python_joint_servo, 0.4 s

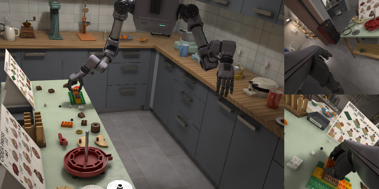R joints -16 12 105 -24 -75 72, 349 -423 929, 1 0 -100, 44 -90 1, 25, tips 14 26 124, 22 66 125, 5 66 125, -11 40 58, -27 38 54. L joints 31 27 97 27 -90 3, 593 425 1179, 0 0 -100, -100 0 0, 96, tips 15 12 123, 26 -105 124, 5 -106 125, -16 -106 122, -40 -102 103. Torso joints 794. Base. Camera 2054 225 1730, -91 -11 -40, -17 98 10
right.servo_j([-0.281, 0.210, 1.832, -0.412, -1.305, 1.261])
right.gripper.move(0.025)
right.move_thumb(0.014, 0.026, 0.124)
right.move_index(0.022, 0.066, 0.125)
right.move_middle(0.005, 0.066, 0.125)
right.move_ring(-0.011, 0.040, 0.058)
right.move_little(-0.027, 0.038, 0.054)
left.servo_j([0.534, 0.476, 1.691, 0.475, -1.567, 0.056])
left.gripper.move(0.096)
left.move_thumb(0.015, 0.012, 0.123)
left.move_index(0.026, -0.105, 0.124)
left.move_middle(0.005, -0.106, 0.125)
left.move_ring(-0.016, -0.106, 0.122)
left.move_little(-0.040, -0.102, 0.103)
torso.move(0.794)
base.move(0.000, 0.000, 0.000)

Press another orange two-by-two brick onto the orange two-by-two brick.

right.servo_j([-0.531, 0.342, 1.966, -0.345, -1.235, 1.383])
right.gripper.move(0.010)
right.move_thumb(0.019, 0.064, 0.107)
right.move_index(0.020, 0.047, 0.117)
right.move_middle(0.005, 0.046, 0.116)
right.move_ring(-0.011, 0.041, 0.057)
right.move_little(-0.027, 0.038, 0.052)
left.servo_j([0.535, 0.475, 1.691, 0.472, -1.567, 0.055])
